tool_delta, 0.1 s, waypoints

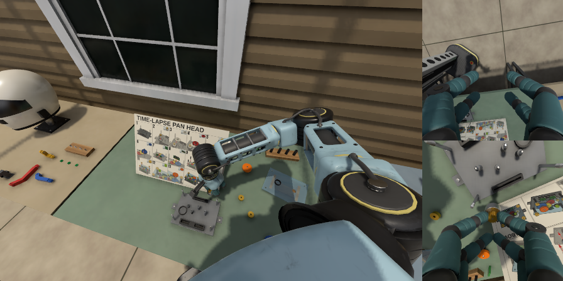R 9 564 264, 10 99 11, -76 1 65, 10, tips 19 -13 131, 19 13 131, -19 8 129, -19 -8 129. L -500 305 -155, 0 100 0, -91 0 42, 40, tips 19 28 131, 19 -28 131, -19 -28 131, -19 27 131. Base. Head -30 48. Camera 676, 0 74 67, 100 0 0

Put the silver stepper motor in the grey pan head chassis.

R581548489496501473490t500505498i500493498m500498499r500502499 L500499500500500501501t500500500i500500500m500500500r500501500 B500500501 E504500
